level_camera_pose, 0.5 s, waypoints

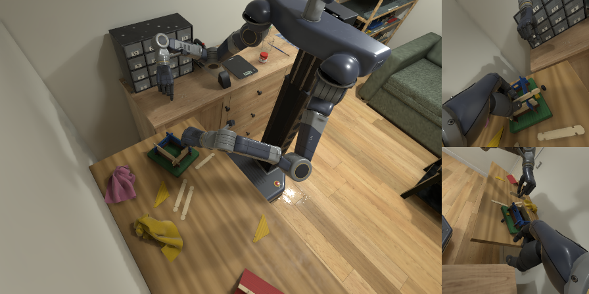R -181 771 836, 4 99 -16, 23 -16 -96, 21, tips 15 22 124, 15 72 126, 6 43 74, -10 40 66, -21 39 60. L -62 770 553, -20 97 16, 81 26 -53, 0, tips 15 -39 124, 16 -55 126, 6 -44 71, -10 -40 63, -22 -39 57. Base. Camera 904, 7 82 57, 100 -8 0
R455693459504599484523484404021t500500500i500500500m500500500r500500500l500500500 L485692388480597516581526447000t500500500i500500500m500500500r500500500l500500500 B500500500

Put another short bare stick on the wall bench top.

R455693459504599485523484404021 L504708381469591527574541447000t500498499i500503499
